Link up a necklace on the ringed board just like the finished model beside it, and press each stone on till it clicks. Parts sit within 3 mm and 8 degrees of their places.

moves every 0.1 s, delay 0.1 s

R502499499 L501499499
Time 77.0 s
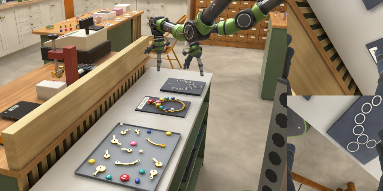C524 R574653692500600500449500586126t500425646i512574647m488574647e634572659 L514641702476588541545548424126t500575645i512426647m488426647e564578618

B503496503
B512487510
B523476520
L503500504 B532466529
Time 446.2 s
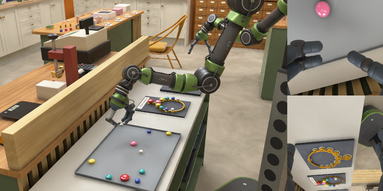C524 R597652778492597475595500468126t500425646i512574647m488574647e661608712 L471669552500600500429500429035t500526630i512474631m488474630e568625580

L462494444499496501500
L462494445500497500500
L463495448500497501500
L466494453500497501500
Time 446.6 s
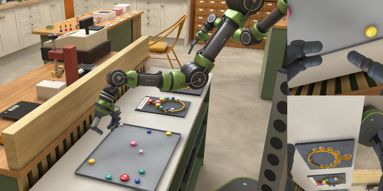C524 R597652778492597475595500468126t500425646i512574647m488574647e661608712 L458668533501600501432501427035t500526630i512474631m488474630e552614570

L472494459499497501500
L479494468
L485495477
L491497486500499501500
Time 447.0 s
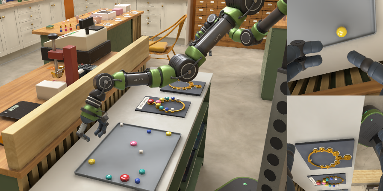C524 R597652778492597475595500468126t500425646i512574647m488574647e661608712 L449666520500600500434500425035t500526630i512474631m488474630e541603563

L496498492
L499499496
hold
L501498500
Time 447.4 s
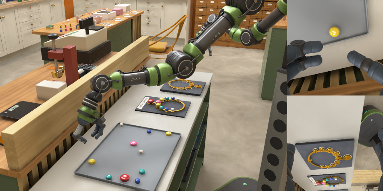C524 R597652778492597475595500468126t500425646i512574647m488574647e661608712 L447666518500600500435500424035t500526630i512474631m488474630e540601562

hold
hold
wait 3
L503498501
hold
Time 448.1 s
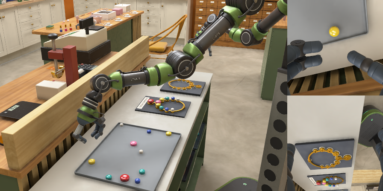C524 R597652778492597475595500468126t500425646i512574647m488574647e661608712 L447666518500600500435500424035t500526630i512474631m488474630e540601562

hold
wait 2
Lt500504503i500497503m500497503
Lt500516513i500485512m500485513
Lt500534517i500467517m500467517
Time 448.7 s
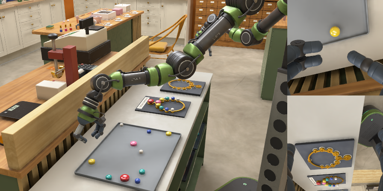C524 R597652778492597475595500468126t500425646i512574647m488574647e661608712 L448666519500600500435500424038t500528631i512473632m488473632e540601562

Lt500539513i500458512m500458512
Lt500533505i500470506m500470506
Li500485500
Lt500509498i500492499m500492499
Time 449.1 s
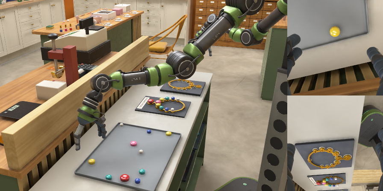C524 R597652778492597475595500468126t500425646i512574647m488574647e661608712 L448666519500600500435500424124t500572646i512431648m488430648e540601562

Lt500503499m500496499
hold
L502500500
Re499503502 L502504500e499504501
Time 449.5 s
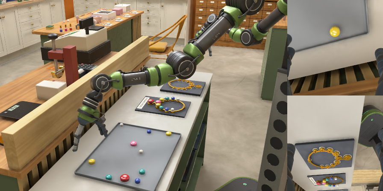C524 R597652778492597475595500468126t500425646i512574647m488574647e661608712 L448666519500600500435500424126t500575645i512426647m488427647e540601562

R502498500e498508502 L502510500e499510501
Re498514503 L501515500e498515501
R501498500e498516504 L501518500e498519501
Re497517504 L501519500e498521501
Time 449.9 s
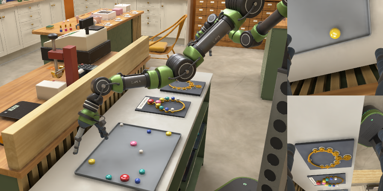C524 R597652778492597476595500468126t500425646i512574647m488574647e661612712 L448671519500600500435500424126t500575645i512426647m488427647e540606562

Re497517504 L501520500e499521501
Re497516504 L502518500e499520501
R502500499e498513504 L502516500e499516501
Re498509503 L502511500e499512501
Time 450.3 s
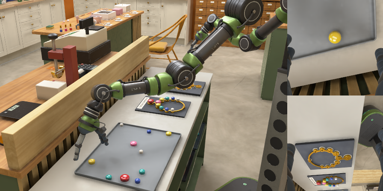C524 R597652778492597476595500468126t500425646i512574647m488574647e660618713 L448678519500600500435500424126t500575645i512426647m488427647e540613562

L501506500e498506500
hold
hold
hold
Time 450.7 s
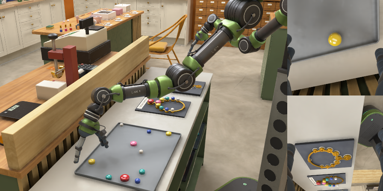C524 R597652778492597475595500468126t500425646i512574647m488574647e660620713 L448680519500600500435500424126t500574646i512426647m488427647e540615562

Lt500497500i500503500m500502500
Lt500489500i500511500m500511500
L500499499501500499500t500488500i500512500m500512500
L500500499t500489500i500511500m500511500
L500502499t500489500i500511500m500510500
L501504500t500489500i500511500m500511500
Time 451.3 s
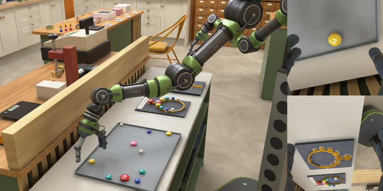C524 R597652778492597475595500468126t500425646i512574647m488574647e660620713 L447680518501600501435501424106t500562646i512439647m488439647e539614561

L502505500t500489500i500511500m500511500
L502505500t500489500i500511500m500511500
L502506500t500489500i500511500m500511500
L502506500t500489500i500511500m500511500
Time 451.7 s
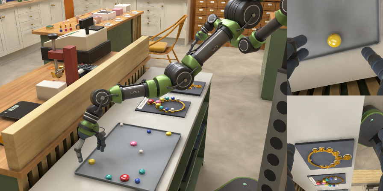C524 R597652778492597475595500468126t500425646i512574647m488574647e660620713 L447682518501600501435501424080t500549646i512452647m488452647e539613561

L501506500t500489500i500511500m500511500
L501505500t500488500i500512500m500512500
L501506500t500488500i500512500m500512500
L501505500t500488500i500512500m500512500
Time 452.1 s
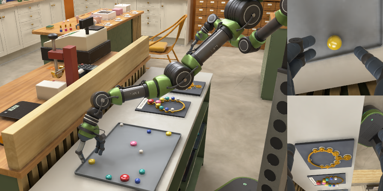C524 R597652778492597475595500468126t500425646i512574647m488574647e660620713 L447685519501600501435501424053t500536646i512465647m488465647e538613561

L501506500
L502506500t500494499i500505499m500505499
L502506500i500502500
L502506500t500495499i500504499m500504499
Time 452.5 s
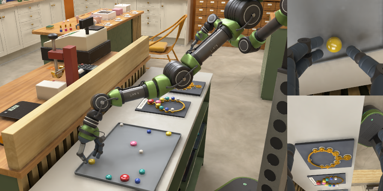C524 R597652778492597475595500468126t500425646i512574647m488574647e660620713 L447688519501600501435501424033t500525645i512475647m488475646e537612561

L502504500t500488497i500509498m500509498
L502503500t500500501i500501500m500500501
Lt500493498i500506499m500506499
L502501500t500505501i500498501m500498501
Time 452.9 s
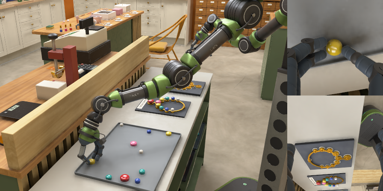C524 R597652778492597475595500468126t500425646i512574647m488574647e660620713 L447689519501600501435501424024t500520645i512479646m488479646e537611561

Lt500503501i500499501
L502501500i500498501
hold
L502501500
